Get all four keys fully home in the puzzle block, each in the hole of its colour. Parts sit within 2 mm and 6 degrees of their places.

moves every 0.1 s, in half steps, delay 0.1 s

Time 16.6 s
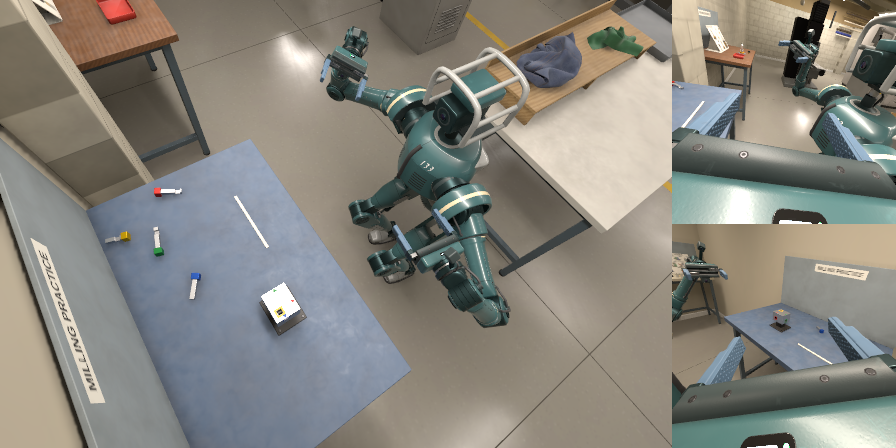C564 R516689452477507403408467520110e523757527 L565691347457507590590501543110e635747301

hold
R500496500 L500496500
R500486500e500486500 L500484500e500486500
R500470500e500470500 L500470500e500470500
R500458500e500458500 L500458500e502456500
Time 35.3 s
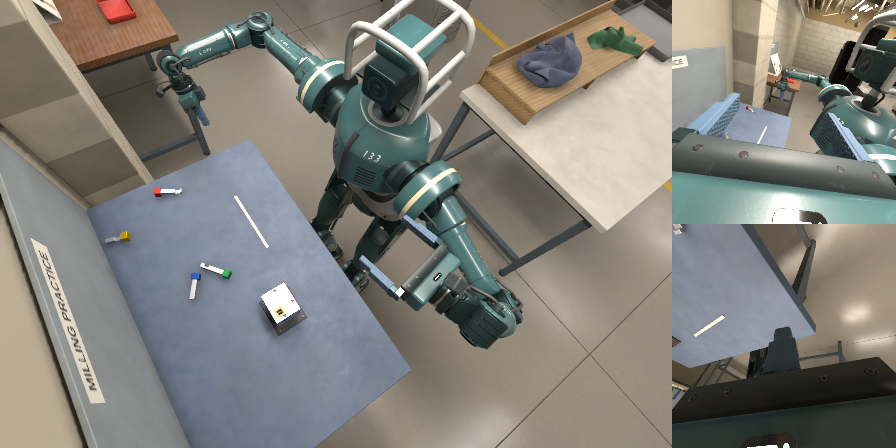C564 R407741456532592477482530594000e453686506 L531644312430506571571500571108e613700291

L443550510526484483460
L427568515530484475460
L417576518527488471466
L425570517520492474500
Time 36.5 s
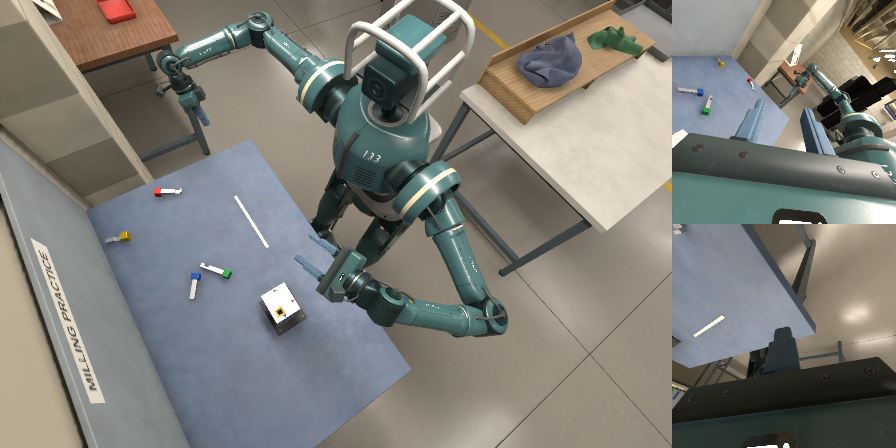C564 R407741456532592477482529594000e453686506 L494679321425518563548450572047e602703287

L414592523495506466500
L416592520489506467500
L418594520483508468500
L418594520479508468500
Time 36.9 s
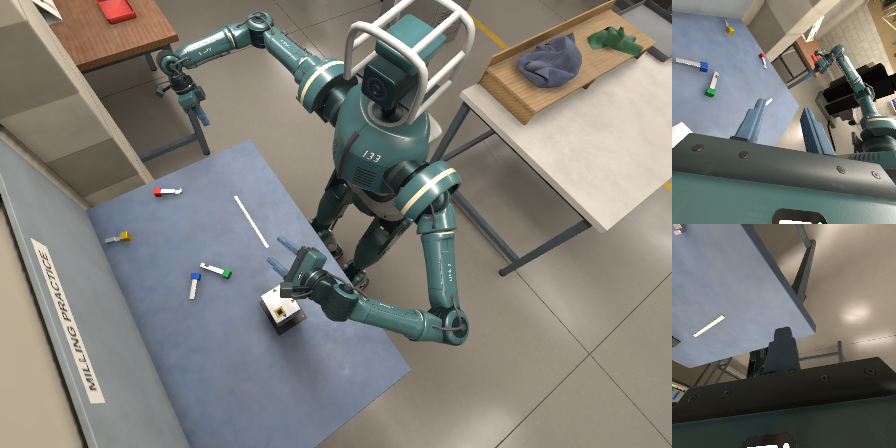C564 R407741456532592477482529594000e453686506 L476698326434537566539443572047e580709284

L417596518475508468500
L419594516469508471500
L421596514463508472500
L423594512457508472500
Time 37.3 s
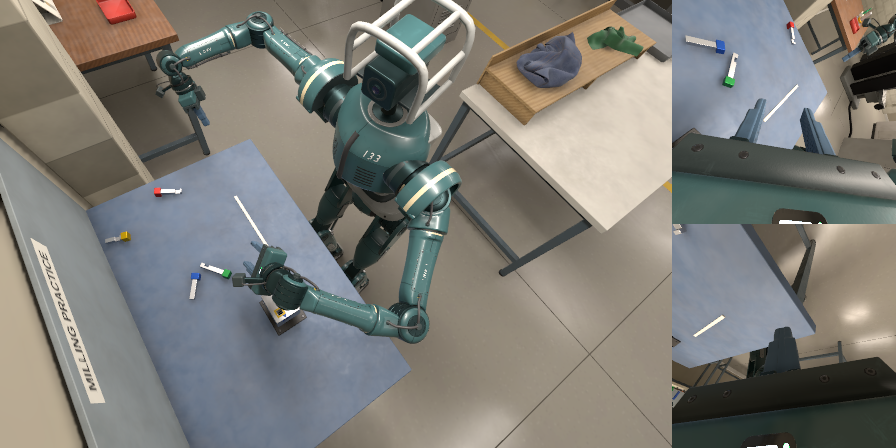C564 R407741456532592477482529594000e453686506 L458718330450562561532448579047e556709286

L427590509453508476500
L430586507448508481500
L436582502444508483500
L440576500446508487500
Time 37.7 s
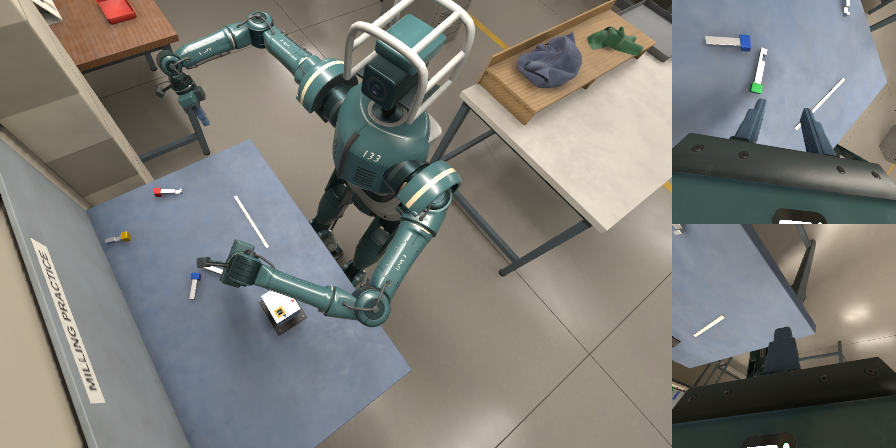C564 R407741456532592477482529594000e453686506 L442737333466586538530471591047e533704295

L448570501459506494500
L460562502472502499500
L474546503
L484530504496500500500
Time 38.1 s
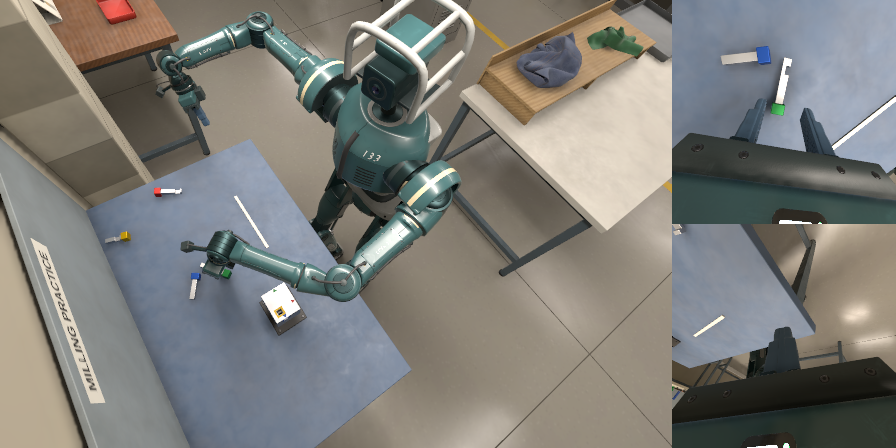C564 R407741456532592477482529594000e453686506 L431752333473596511533498595047e518701307

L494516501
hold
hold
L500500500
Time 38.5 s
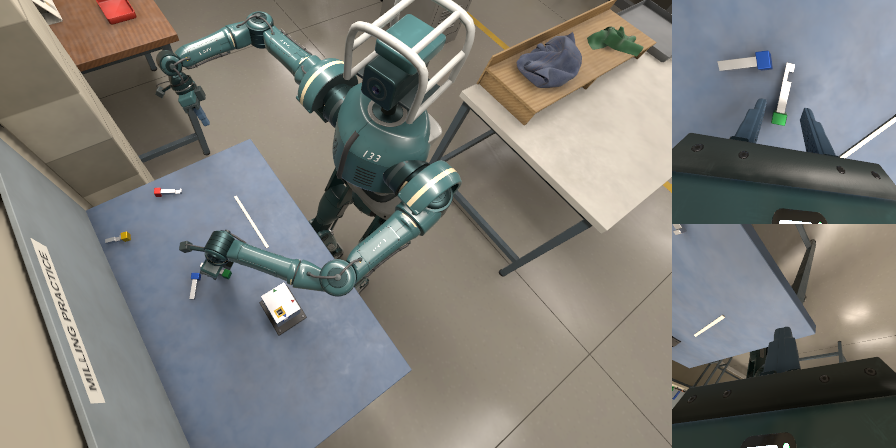C564 R407741456532592477482530594000e453686506 L429756334473596509533500595047e516703309

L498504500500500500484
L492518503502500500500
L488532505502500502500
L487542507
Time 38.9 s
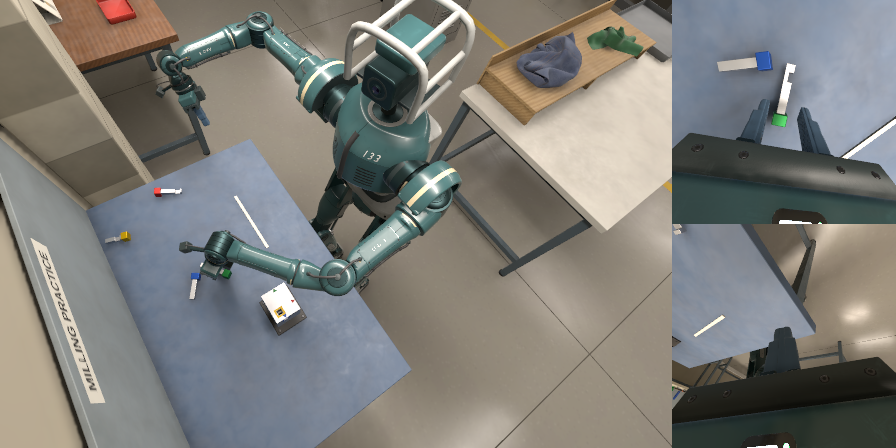C564 R407741456532592477482530594000e453686506 L428758334473596509533500595034e516704310

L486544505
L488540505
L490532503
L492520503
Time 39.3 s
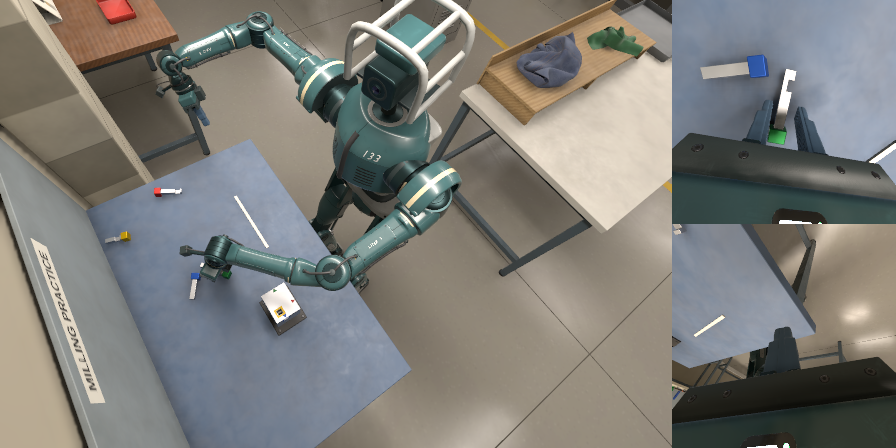C564 R407741456532592477482530594000e453686506 L425767335473596510532499595031e514707315

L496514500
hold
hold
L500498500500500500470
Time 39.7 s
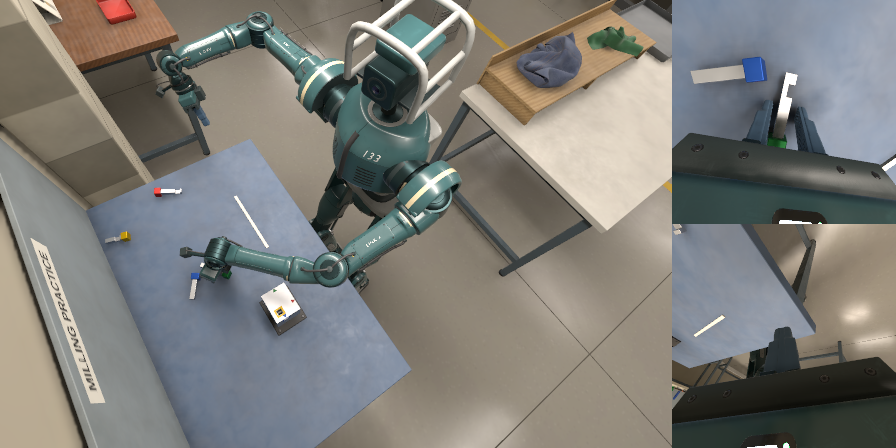C564 R407741456532592477482530594000e453686506 L424770335472596510532499595031e513709317

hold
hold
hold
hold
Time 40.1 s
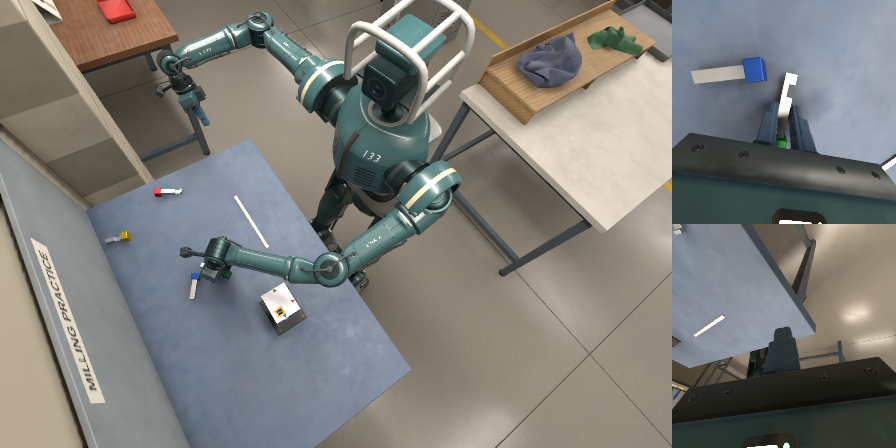C564 R407741456532592477482530594000e453686506 L424770335472596510532499595014e513709317

hold
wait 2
R505496485496498502540 L500484500
R511490467493496507540 L500466500502498500500
R516482442489492511540 L504450498510488503500
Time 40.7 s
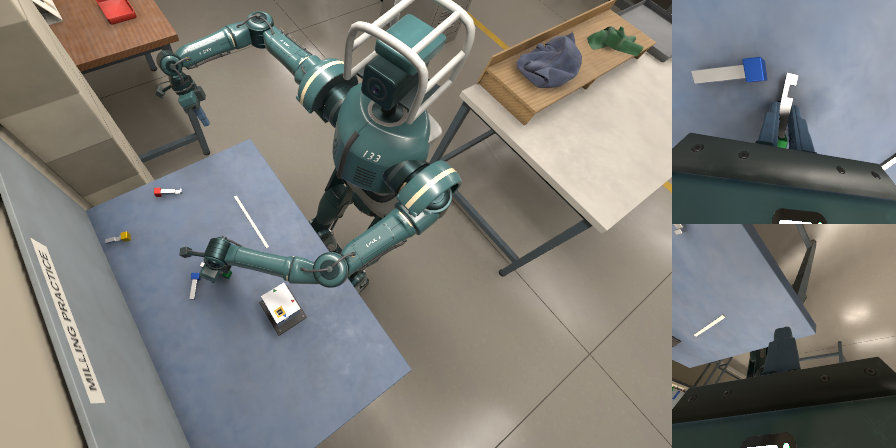C564 R407741455532592476482530593000e454686507 L424769335472596510532499595013e513708316

R520476422483488516537 L508442497519476504500
R528468401480486518500 L512440495527464507500
R535462388478484518500 L514446495533456509500
R540460381479486516500 L515450492535452509500
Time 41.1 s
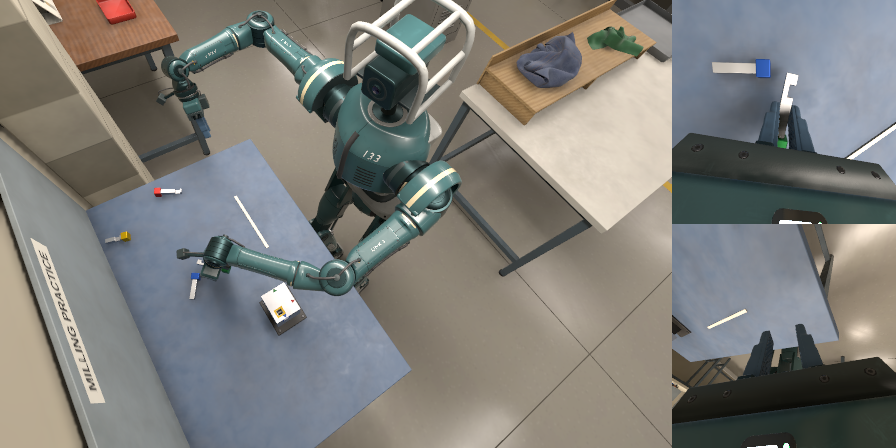C564 R411736439524592469471538588035e454685507 L426757335467593517517488598013e517706309

R542458379481486516500 L515452490537452508500
R542458381481488516500 L517452488537452508500
R543460383481488516500 L521454486537452508500
R543458385481488514500 L521454484535452509500
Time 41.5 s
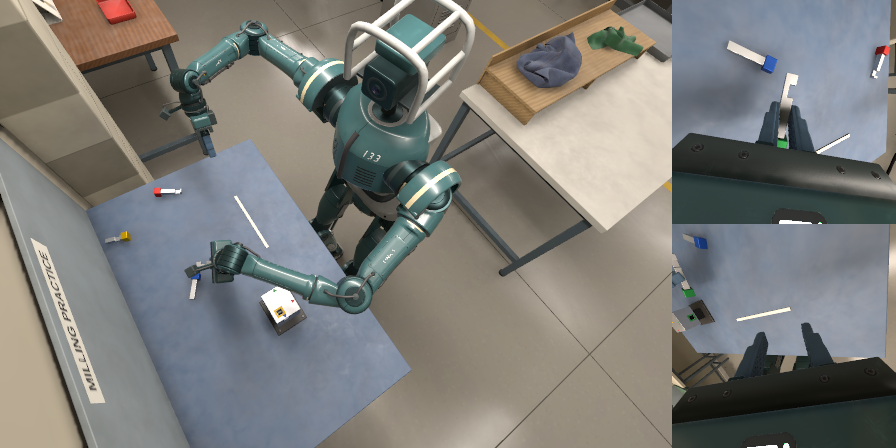C564 R420728413517589458457545578045e448690500 L429746333454584527484463591013e527708300

R545458383481488514500e455526434 L521456484535452509500
R545458383481488516500 L521456484535452509500
R545460383481488516500 L522458482537452508500
R543462383481488516500 L520458482537452510500
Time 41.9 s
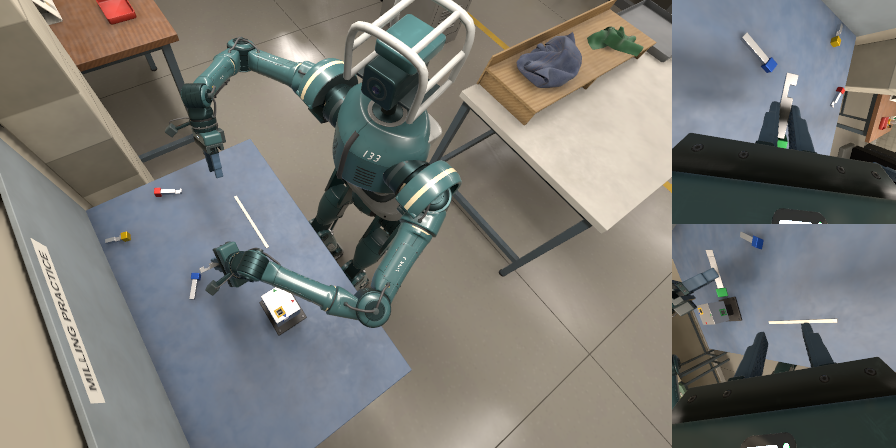C564 R429719388511585448445549568045e438696486 L434737329439574528458440568013e539711294

R544462379481488516500 L520462482537452510500
R544462379479486516500 L518464482535452509500
R542466381478486518500 L517468484535452509500
R534478396481488516500 L513474487531458507500
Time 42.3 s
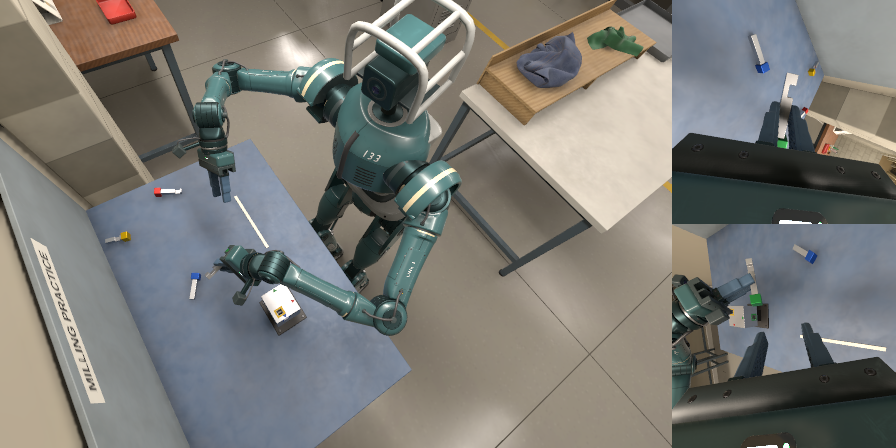C564 R438711363507578438433549555045e430700464 L438728325425562522445422532013e549715291

R528488413485490512500 L509480489525466506500
R516502440 L507484491519476504500
R509510465496498502500 L505488493512484503500
R503508486 L504494498
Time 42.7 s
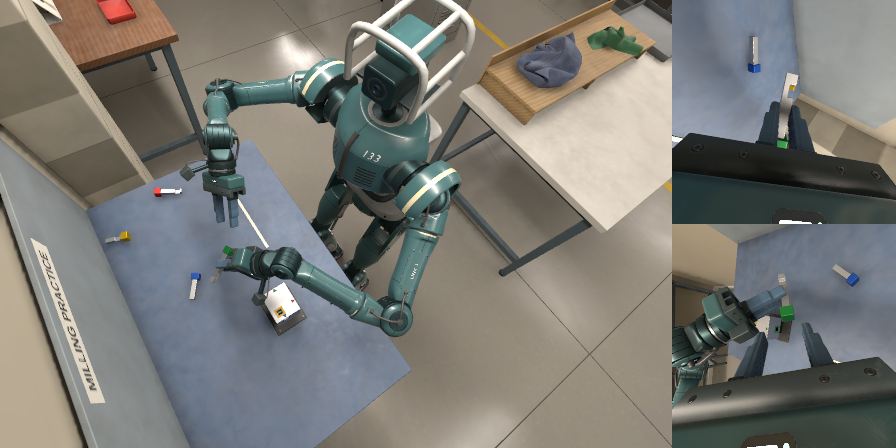C564 R444708344505572431425548545045e429702448 L441724322418555513445417502013e553718291

R500504496
L500500500
hold
R500504498500500500495
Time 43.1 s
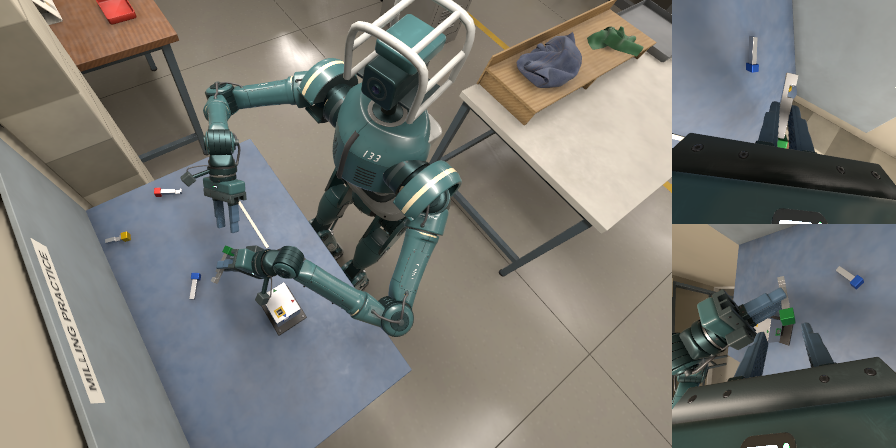C564 R445709342505572431425548545045e429702446 L441723322417555512445417498013e553719291

R499518488500502498500
R498532476
R497540468500500498500
R499542466500500498500
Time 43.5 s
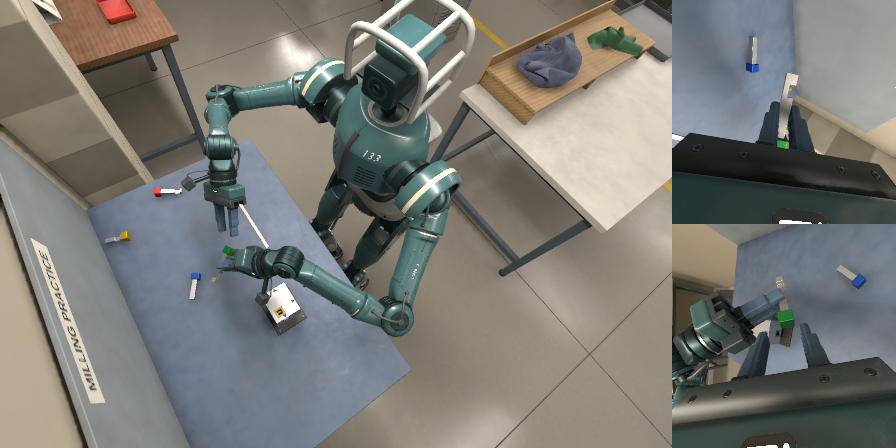C564 R445713339505572431425549545040e430704445 L441723322417555512445417498013e553719291

R501536470
R502526476
R502516482
R501510490
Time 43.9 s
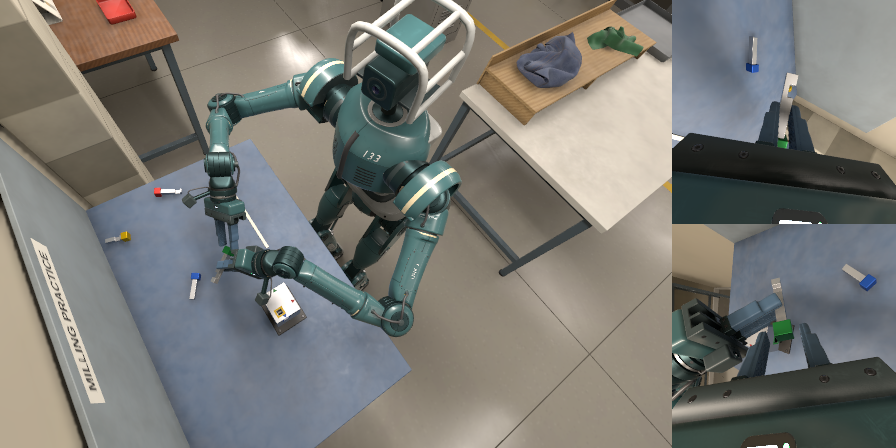C564 R444720333506572431426550545040e431708440 L441723322417555512445417498013e553719291

hold
R500502498
R500500500500500500460
R500500500
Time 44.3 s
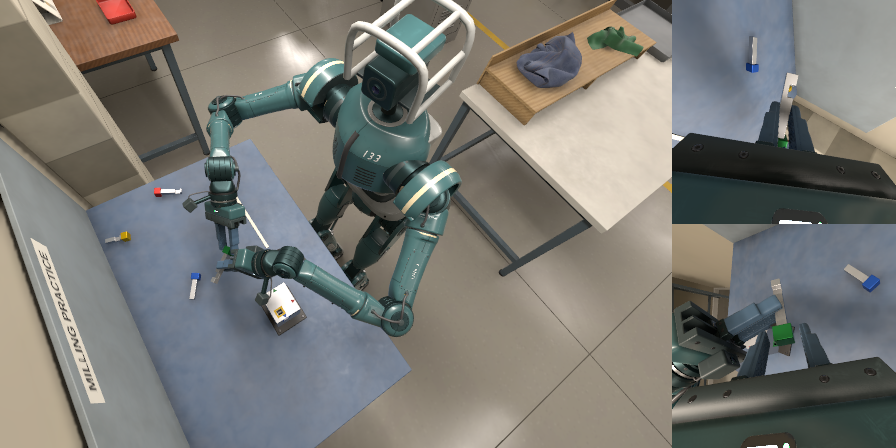C564 R444722332505572431426549545040e431708439 L441723322417555512445417498013e553719291

hold
hold
hold
hold
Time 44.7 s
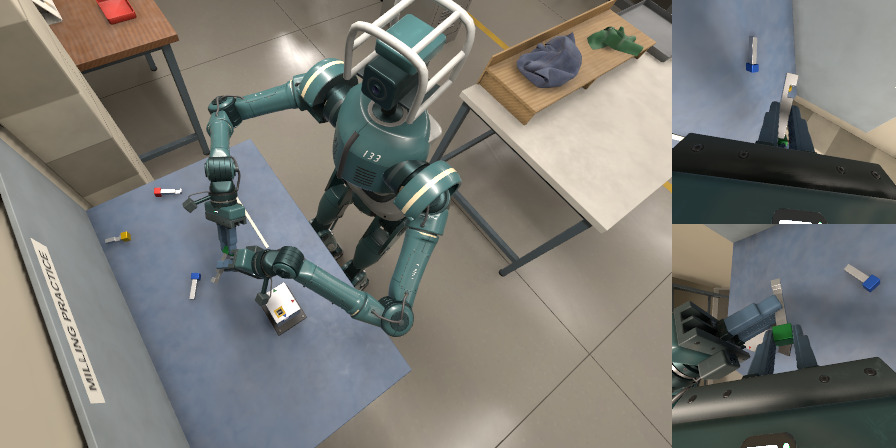C564 R444722332505572431426549545023e431708439 L441723322417554512445417498013e553719291

hold
hold
L500500500500500500515
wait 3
L508496499
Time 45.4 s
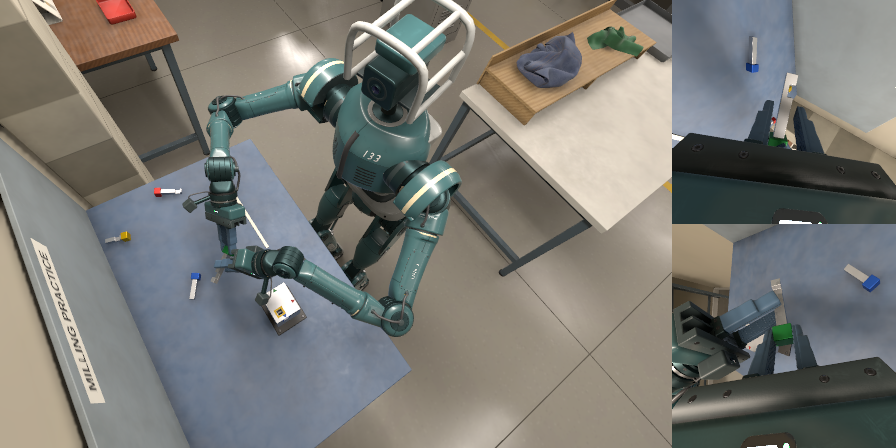C564 R444722332505572431426549545023e431708439 L441723322417554512445417498028e553719291

L520488498
L538476494
L555464488
R502502500498498502500 L572460475
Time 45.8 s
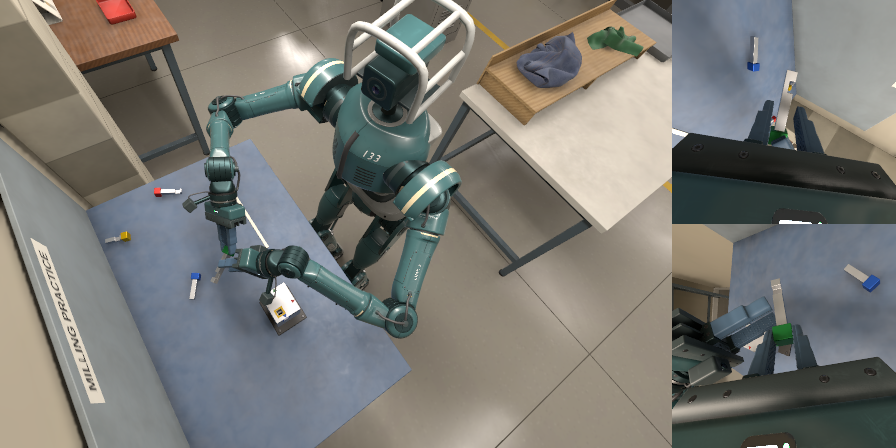C564 R444722332506572431426549545023e431708439 L445720322417554512445416498028e556718289

R504506500496492504500 L586460455
R506512501495482509500 L597464440e610458477
R508516501491472515500 L598468432e621452484
R511526505488464519500 L588474433
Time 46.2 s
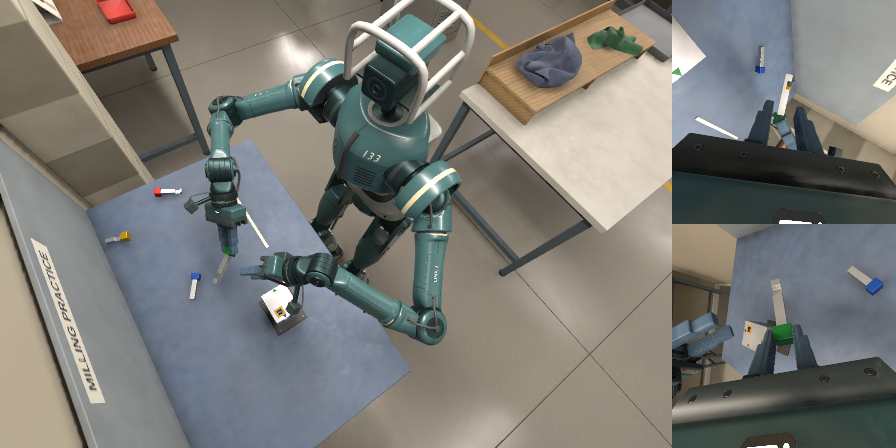C564 R445723332508571430421548539023e431709440 L463712313417554512445416499028e574711284

R511540511486458521500 L573478443
R512550515484452524500 L554484456
R512558519484450526500 L535490470
R512564523484450526500 L520494482
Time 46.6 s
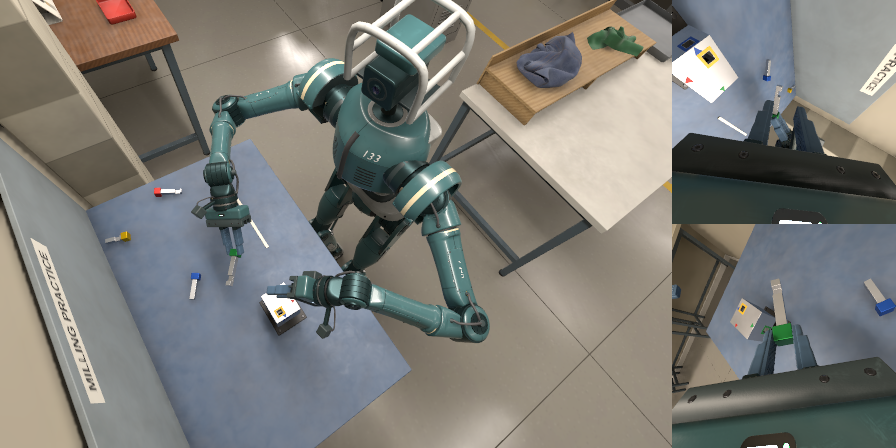C564 R448731333519566427407537509023e433714446 L479707301417554512445416499028e594703284

R515566525484452526500 L507498491
R518566524484452526500 L502500498
R522562520484450526500
R525554512484454524500
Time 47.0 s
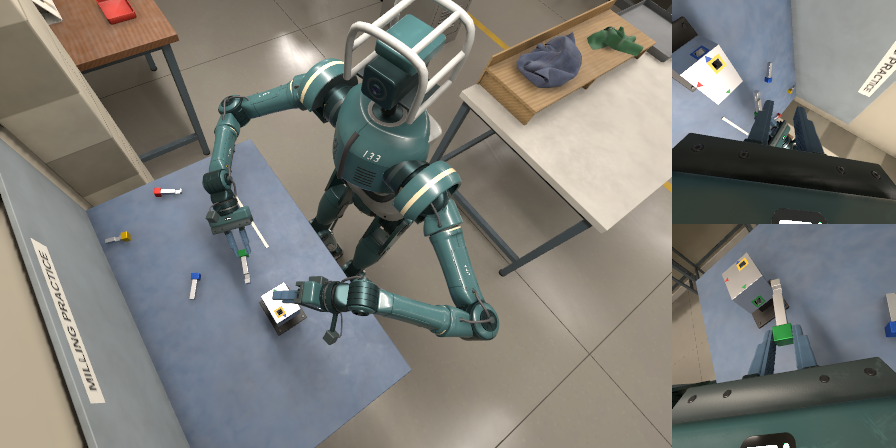C564 R451745338533562429406518472023e435720451 L481707299417555512445417499028e598701285

R528540501488462519500
R527528491491472515500
R522516482
R516506482498496502500
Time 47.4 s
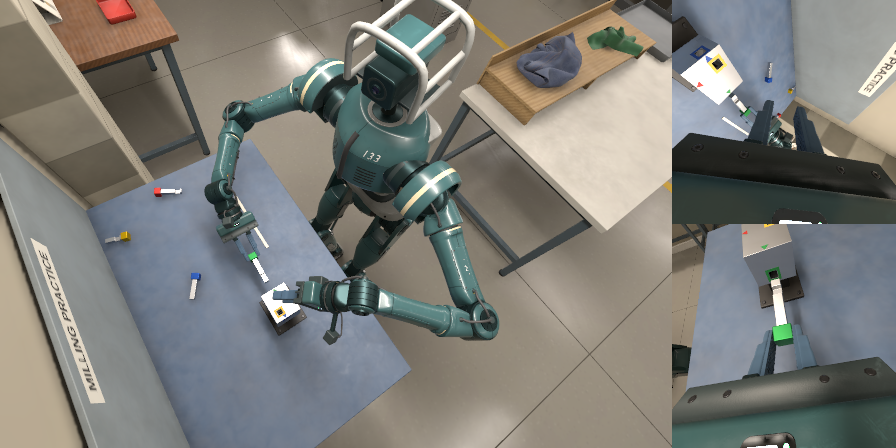C564 R456754339544562435416501445023e438724450 L481707299417555512445417499028e598701285

hold
hold
hold
R503504494
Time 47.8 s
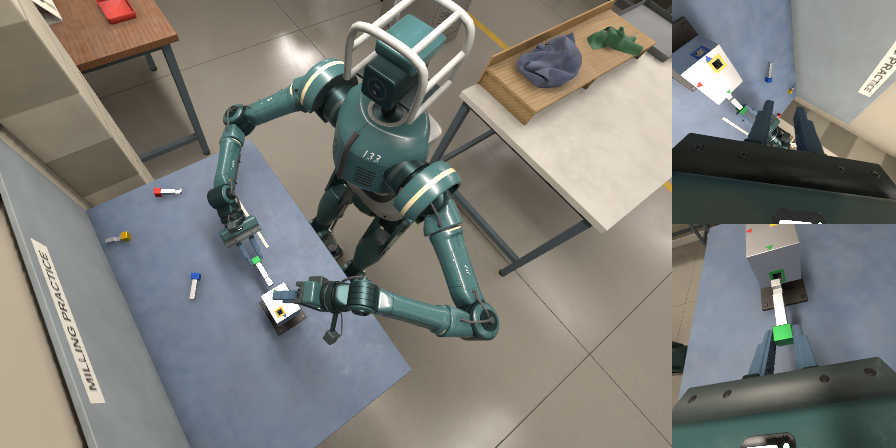C564 R458755337544562435417500444023e438725447 L481707299417555512445417499028e598701285

R507508487
R508510483
R508508483502502500500
R507504487
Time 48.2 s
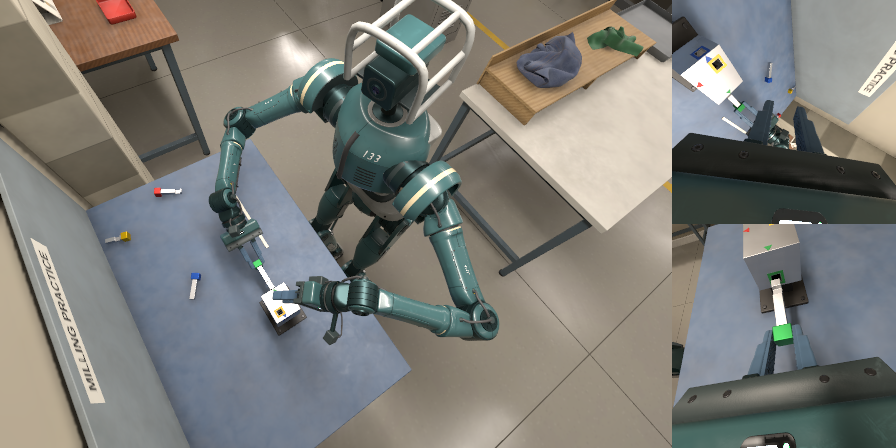C564 R460757334544562435417500444023e439726445 L481707299417555512445417499028e598701285

R505500491
R503500494
R503500492
R505500493
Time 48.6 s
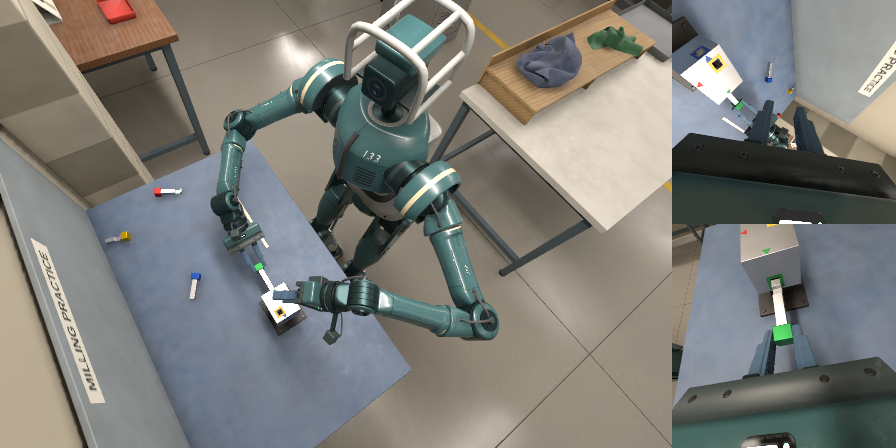C564 R461757332544563435417500444023e439726443 L481707299417555512445417499028e598701285

hold
R506500495
R504500496
hold
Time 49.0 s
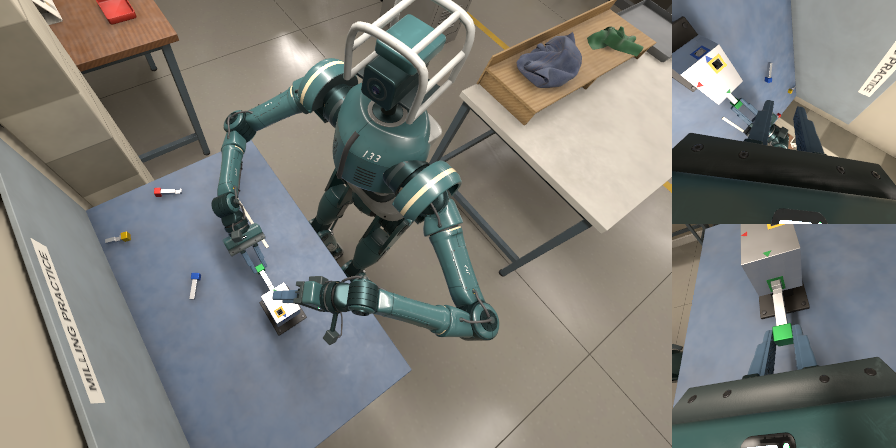C564 R462757331544562435417500444023e439726442 L481707299417555512445417499028e598701285

hold
R500500500
hold
R500500498
R505500491
R510500483
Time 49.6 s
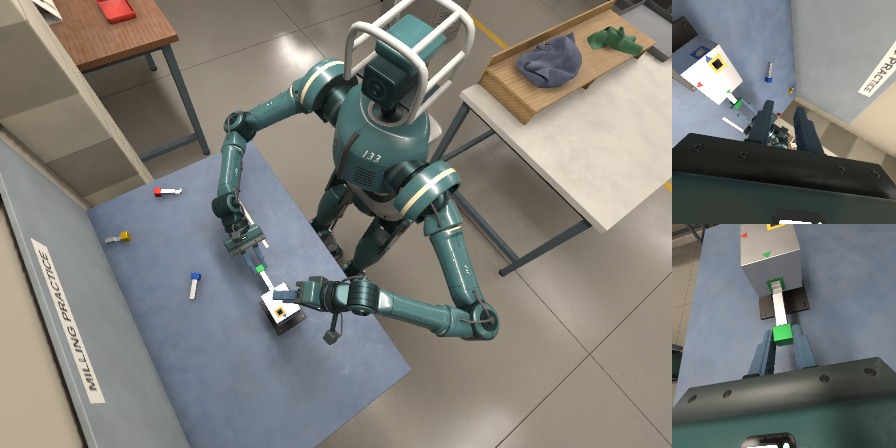C564 R462757331544563435417500444023e439726441 L481707299417555512445417499028e598701285

R518500474
R521500470
R523500468
R523500468
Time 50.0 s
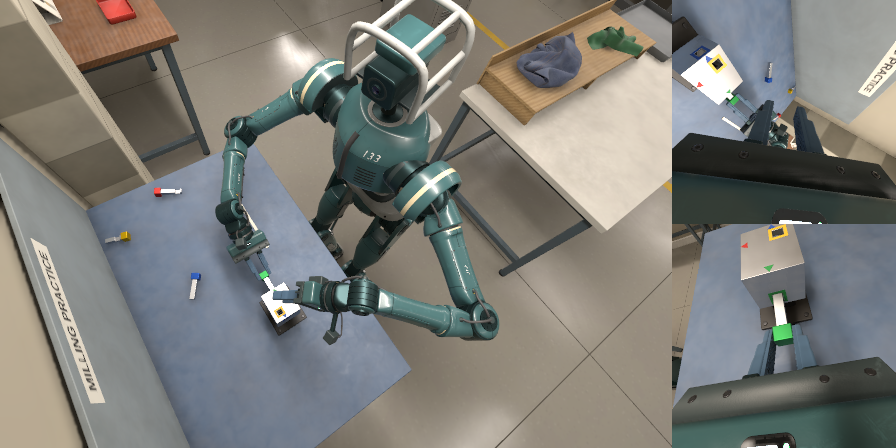C564 R466757325544562435417501444023e440727436 L481707299417555512445417499028e598701285

R523500468
R521500468
R518500474
R514500481
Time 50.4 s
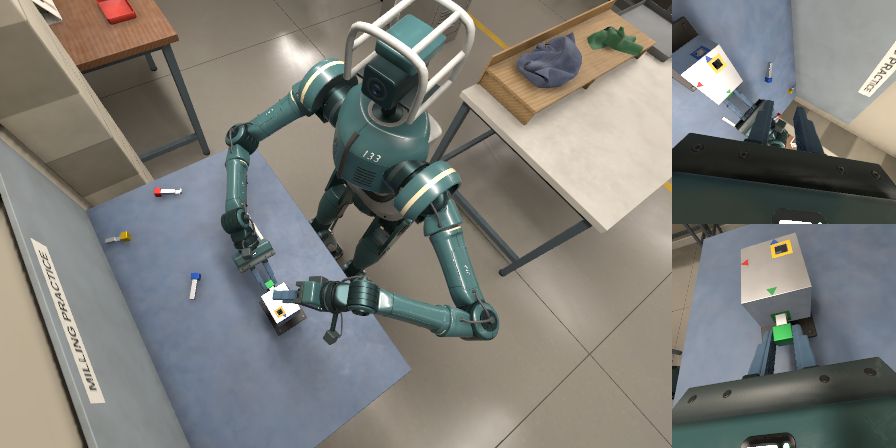C564 R470757318544562435417500444023e442727429 L481707299417555512445417499028e598701285

R511500485
R507498487
R503498494
hold
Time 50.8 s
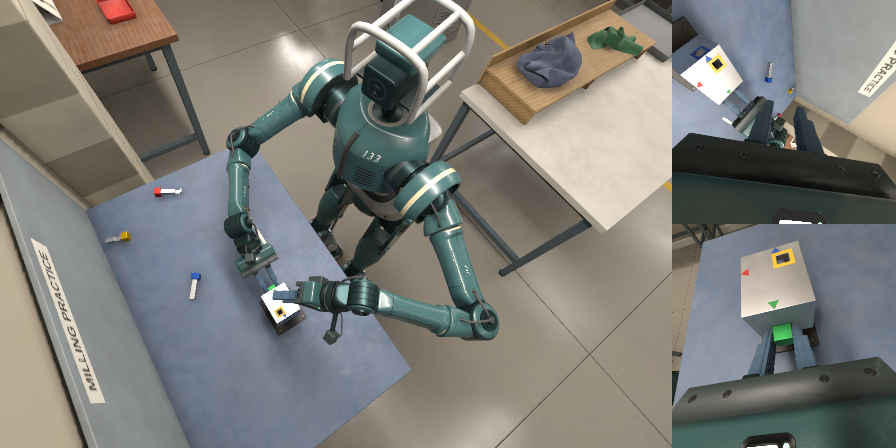C564 R472757315544563436417500444023e443727426 L481707299417555512445417499028e598701285

R502500498
hold
R502500498498500500515
hold
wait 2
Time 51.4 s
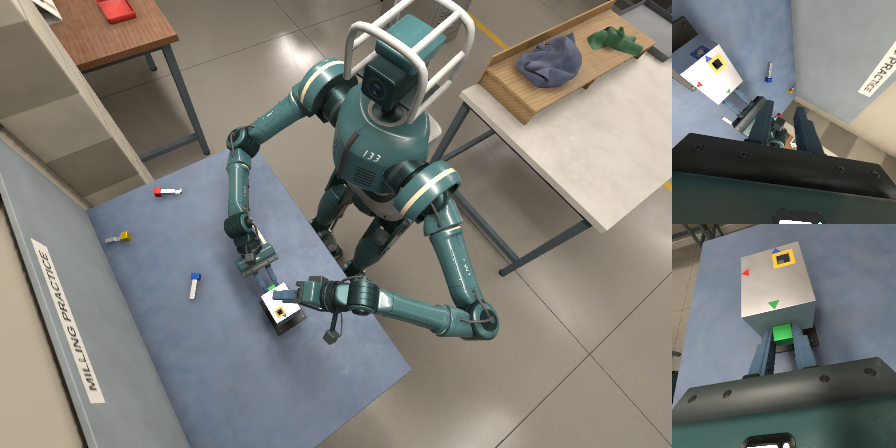C564 R472757315544562435417500444023e443727426 L481707299417555512445417499028e598701285

hold
hold
hold
hold
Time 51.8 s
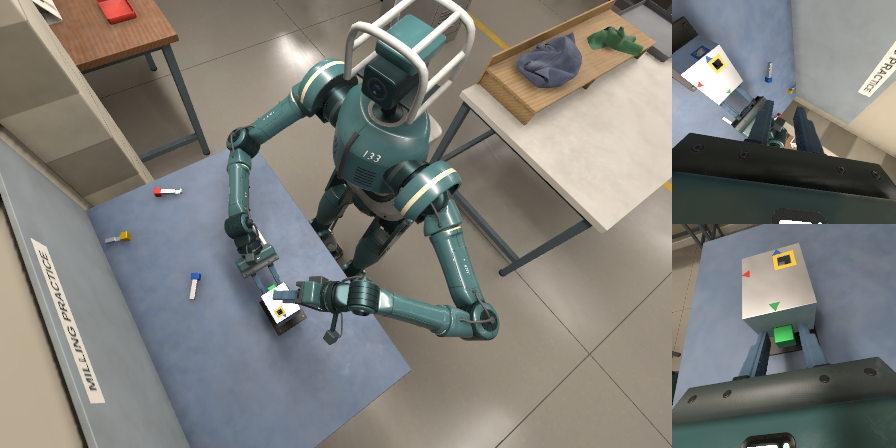C564 R472757315544562435417500444038e443727425 L481707299417555512445417499028e598701285

R498498502
R493490511
R484480522
R472472537504504498500
R457470551508510497500
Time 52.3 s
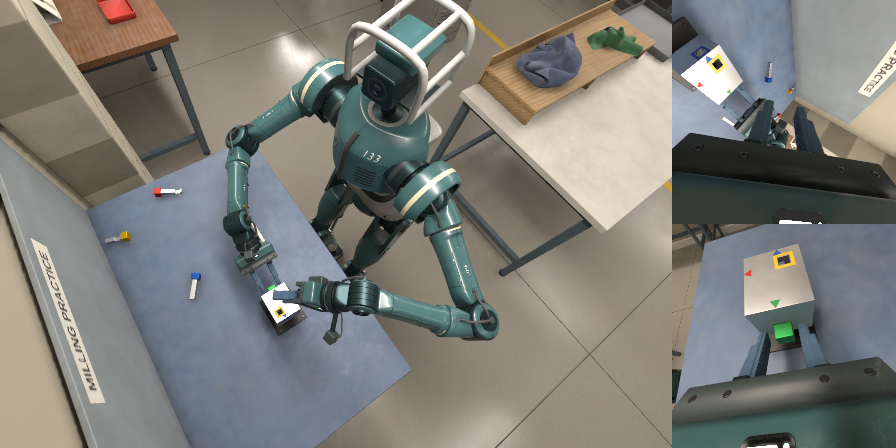C564 R471755317544562435417500444038e442726428 L481707299417555512445417499028e598701285

R441486556520524496500
R429504557530538495508
R424514560532546495500
R422516564530548495500
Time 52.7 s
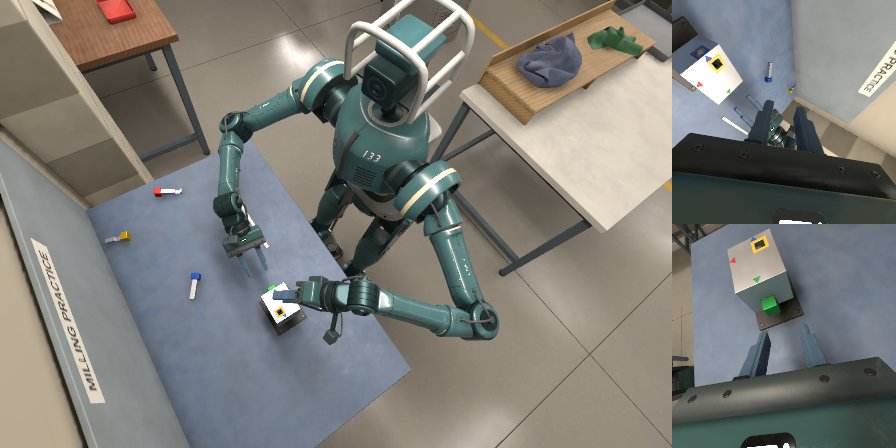C564 R459752329535569437409509460040e437721438 L481707299417555512445417499028e598701285

R420514568528550497500
R419512572526552497500
R417510577524552498500e489470553
R417506579522554498500
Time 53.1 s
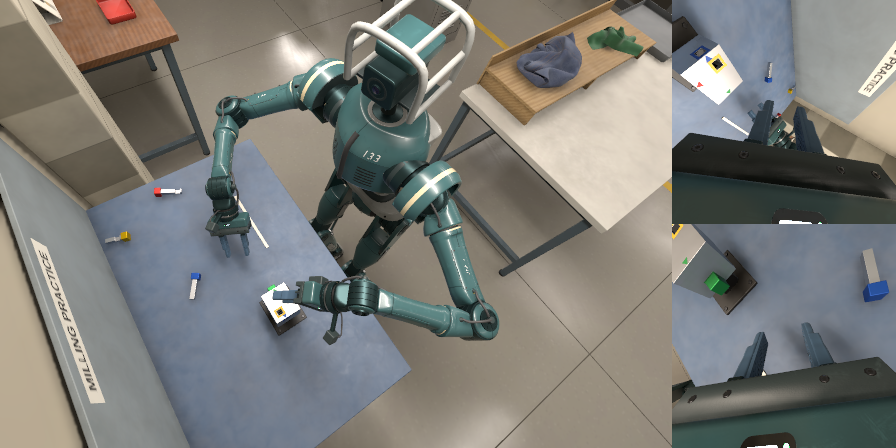C564 R442755344514581443401516498046e434717449 L481707299417555512445417499028e598701285

R418504581520554500500
R416504585518556500500
R416502585514556503500
R418500587514556503500
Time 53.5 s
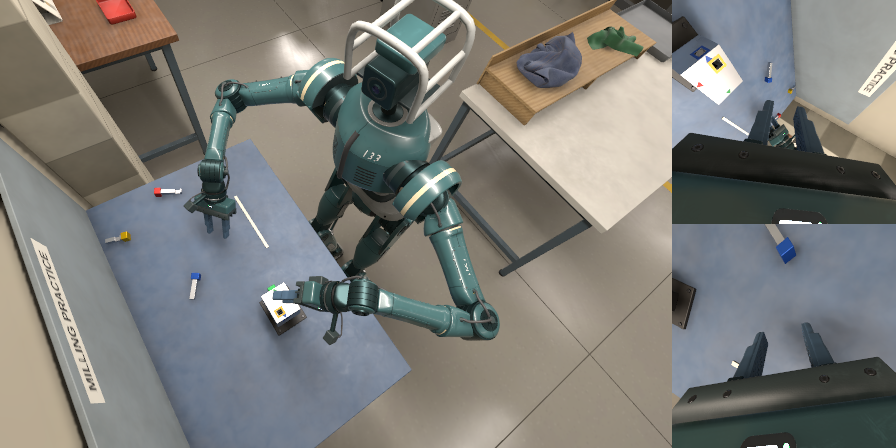C564 R425756361494589454409514539046e433711461 L481707299417555512445417499028e598701285

R422498586513556505500
R420498586509556507500
R424498584507556507500
R424498584505556510500
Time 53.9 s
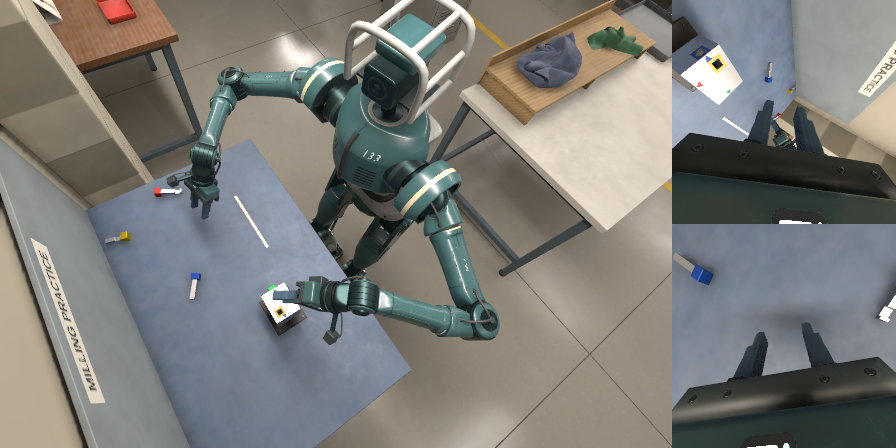C564 R408755380475591468433507574046e434708471 L481707299417555512445417499028e598701285

R426498580503556512500
R429500575503554512500
R436506565501548512500e504492516
R447514552499536510500
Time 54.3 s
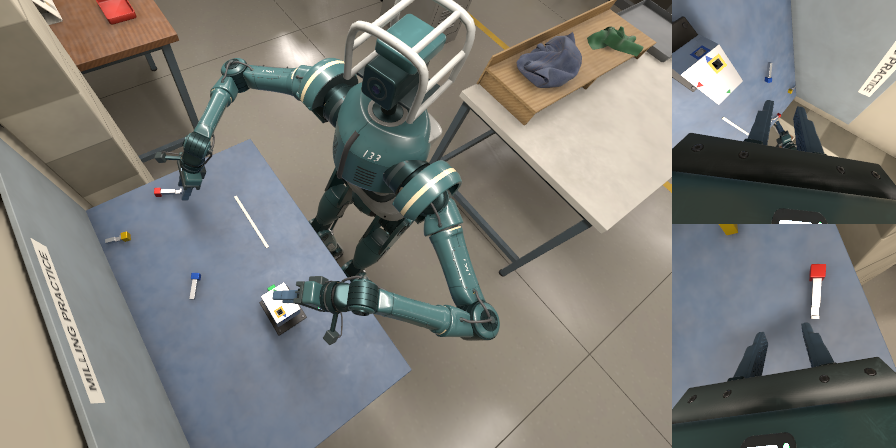C564 R392755397458589485468501595046e436706477 L481707299417555512445417499028e598701285

R463518530499520506500
R477520512500508502500
R490514501
hold
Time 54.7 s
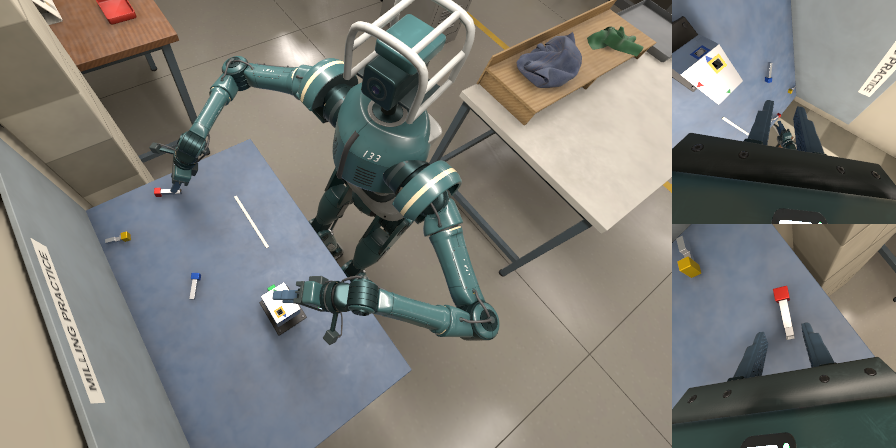C564 R383758405452587493485500599046e436706479 L481707299417555512445417499028e598701285

R500500500
R500500500
R498502500500500500484
R494512501
R488524503498500502500
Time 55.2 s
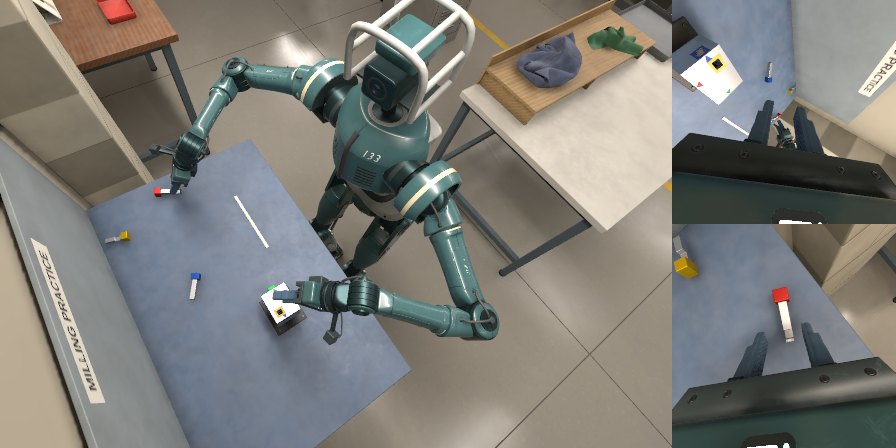C564 R383759405452587493485500599043e436706478 L481707299417555512445417499028e598701285

R482534502
R478540500498500500500
R480538498
R484530498
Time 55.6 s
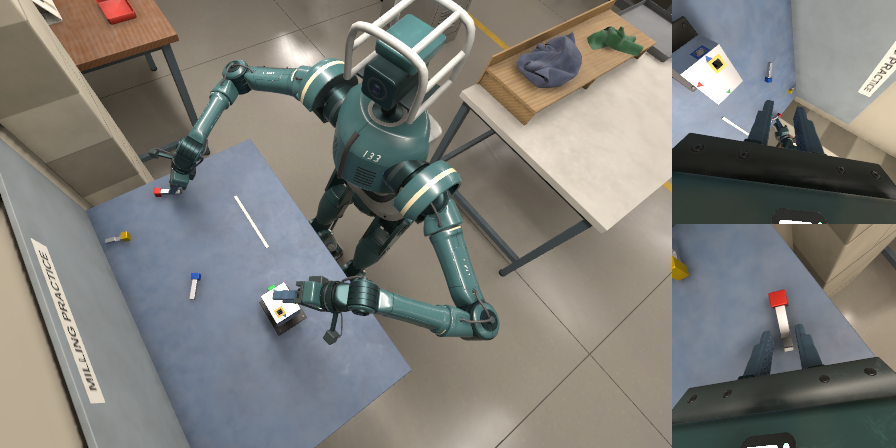C564 R379766405451587492485501599030e437709477 L481707299417555512445417499028e598701285

R490520497
R494514499
hold
hold
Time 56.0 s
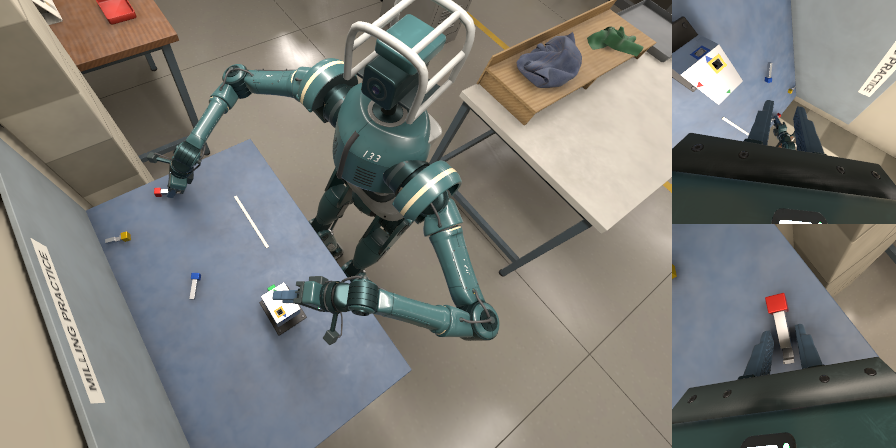C564 R376771405451587492485501599030e436711475 L481707299417555512445417499028e598701285

hold
R498500500500500500470
R498500500
hold
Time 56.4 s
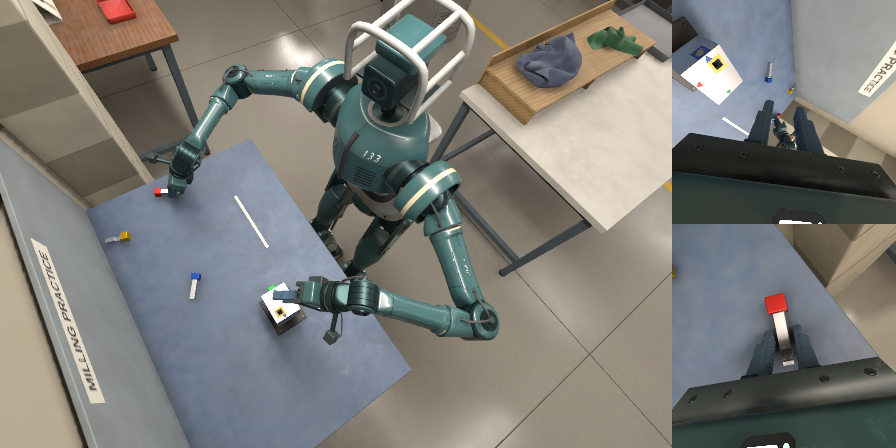C564 R376771405451587492485501599021e436711475 L481707299417555512445417499028e598701285

hold
hold
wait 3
R502484500 L498498502496504502518
R504466498 L496498504488510503500
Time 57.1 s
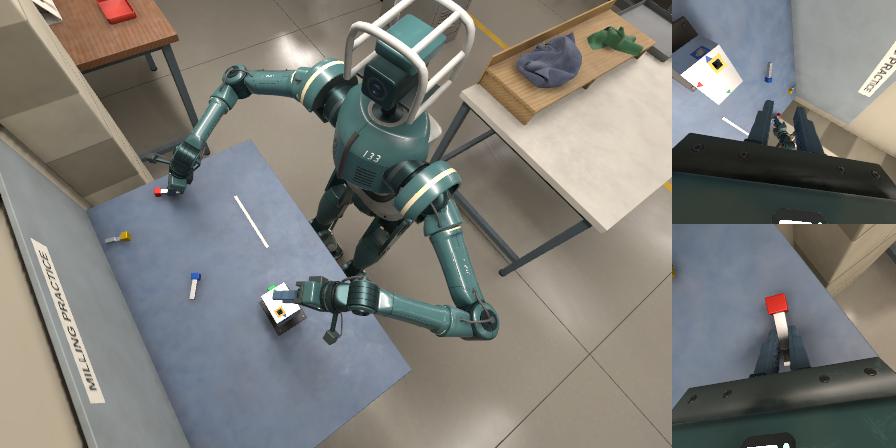C564 R376771405451587492485501599013e436711475 L481707299417555512445417499028e598701285

R511448487500488504500 L495498507480520506500
R520442474501474510500 L491498509473526507500
R530442461499460514500 L489498511465532508500
R541448450500450516500 L487496513459538510500
